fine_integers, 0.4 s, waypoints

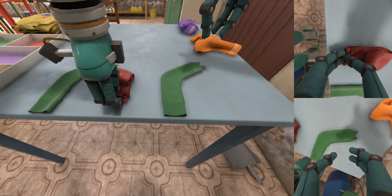R 476 -162 133, 0 0 -100, 50 -87 0, 30, tips 0 -24 145, 12 23 147, -12 23 146. L 358 80 19, 5 0 -100, 100 -3 5, 0, tips 0 10 145, 12 -3 147, -12 -4 146. Base. Head 0 49. Camera 186 0 214, 66 0 -75, 0 -100 0
47645,-16164,13275,-30349,-8103,49,2969,0,-2388,14537,1152,2318,14655,-1151,2265,14642,35770,7980,1949,22273,21633,560,0,0,994,14510,1152,-252,14688,-1151,-355,14620,0,0,0,-17,8517

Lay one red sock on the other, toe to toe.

47659,-16170,13256,-30349,-8101,54,2969,0,-2380,14533,1151,2329,14649,-1152,2276,14636,36260,8187,2845,22552,21709,156,0,0,203,14186,1152,498,14350,-1151,182,14368,6,11,1,-17,8526
